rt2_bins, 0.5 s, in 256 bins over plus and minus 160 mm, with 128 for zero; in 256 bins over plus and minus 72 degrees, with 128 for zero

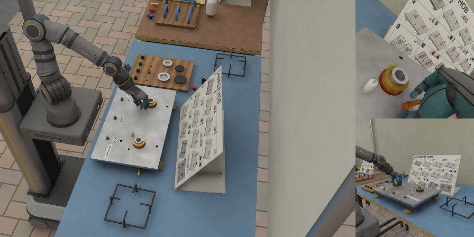R 411 32 61, 4 2 -100, 94 -33 3, 15, tips 13 20 105, 12 59 105, 6 36 59. Base. Camera 713 -1008 1229, -9 65 -76, 98 17 3

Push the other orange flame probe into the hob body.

0 128 128 145 128 130 128 204 128 128 128 128 128 128 128 128 129 128 128 128
